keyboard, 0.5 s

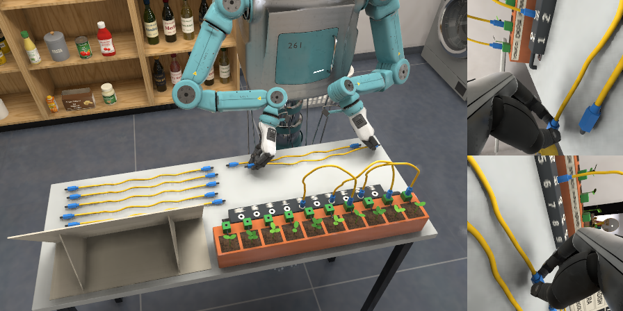R 52 956 869, -55 82 -14, 21 -3 -98, 1, tips 14 36 124, 16 59 125, 6 44 65. L 457 954 951, 57 82 7, -17 3 98, 2, tips 14 -33 124, 16 -57 126, 7 -44 64. Base. Camera 987, -1 72 69, 100 1 0

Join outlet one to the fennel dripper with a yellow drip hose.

R> d19 r42 s7 k3 e5 l10 x1 thumb -1 -7 4 index -1 6 4 middle 0 1 -2 L> a9 r46 s16 k7 q5 j8 x2 thumb 1 -3 -1 index 1 1 -1 middle 0 -1 0
